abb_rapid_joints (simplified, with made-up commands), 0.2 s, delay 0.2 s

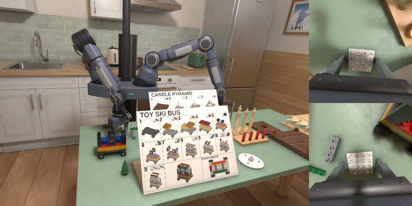R joints -15 75 11 94 -63 34 31, 416 21 772, 0 0 -100, 73 -68 0, 82. L joints 67 48 -11 87 6 26 -10, 186 632 772, 0 0 -100, 93 -36 0, 82. Torso joints 595. Base. Camera 1308 158 1298, -94 5 -34, 3 100 6
T_ROB_R: MoveAbsJ [-14.9,75.5,11.0,94.2,-62.6,33.7,30.9], v10, fine, tool0;
T_ROB_R: g_MoveTo 81.9;
T_ROB_L: MoveAbsJ [67.3,48.3,-11.2,87.2,6.4,25.7,-9.5], v10, fine, tool0;
T_ROB_L: g_MoveTo 81.9;
Set_torso [595.2];
Set_base [0.0,0.0,0.0];

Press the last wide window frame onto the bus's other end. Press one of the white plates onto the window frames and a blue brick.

T_ROB_R: MoveAbsJ [-14.9,75.7,11.1,94.0,-62.5,33.9,30.8], v10, fine, tool0;
T_ROB_R: g_MoveTo 23.3;
T_ROB_L: MoveAbsJ [67.2,48.4,-11.3,87.2,6.5,25.6,-9.4], v20, fine, tool0;
T_ROB_L: g_MoveTo 26.3;
Set_base [-0.1,-0.1,0.0];
